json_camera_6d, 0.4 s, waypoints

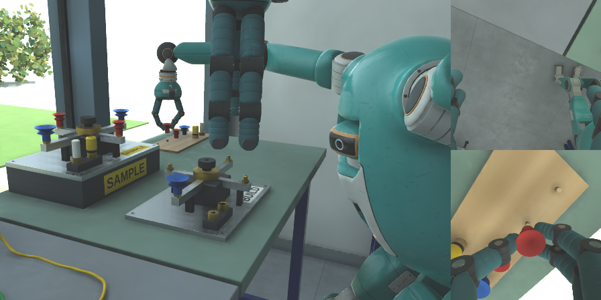R -193 -84 1292, -4 97 25, -94 5 -34, 11, tips 0 -13 144, 12 17 147, -12 14 146. L 9 -34 365, -3 96 26, 4 -26 96, 126, tips 0 75 145, 12 -74 147, -12 -74 147. Base. Camera 1150, 3 -96 -26
{"right": {"position": [-0.193, -0.084, 1.292], "rotation": [0.343, 0.250, -0.905, -0.939, 0.054, -0.341], "gripper": 0.011, "thumb": [0.000, -0.013, 0.144], "index": [0.012, 0.017, 0.147], "middle": [-0.012, 0.014, 0.146]}, "left": {"position": [0.009, -0.034, 0.365], "rotation": [-0.999, -0.042, 0.026, 0.036, -0.262, 0.965], "gripper": 0.126, "thumb": [0.000, 0.075, 0.145], "index": [0.012, -0.074, 0.147], "middle": [-0.012, -0.074, 0.147]}, "base": [0.000, 0.000, 0.000]}

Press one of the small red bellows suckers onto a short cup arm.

{"right": {"position": [-0.164, -0.089, 1.226], "rotation": [0.454, 0.242, -0.858, -0.890, 0.078, -0.449], "gripper": 0.001, "thumb": [0.000, 0.015, 0.128], "index": [0.012, -0.010, 0.134], "middle": [-0.012, -0.009, 0.135]}, "left": {"position": [0.009, -0.034, 0.365], "rotation": [-0.999, -0.043, 0.026, 0.036, -0.261, 0.965], "gripper": 0.126, "thumb": [0.000, 0.075, 0.145], "index": [0.012, -0.074, 0.147], "middle": [-0.012, -0.074, 0.147]}, "base": [0.000, 0.000, 0.000]}
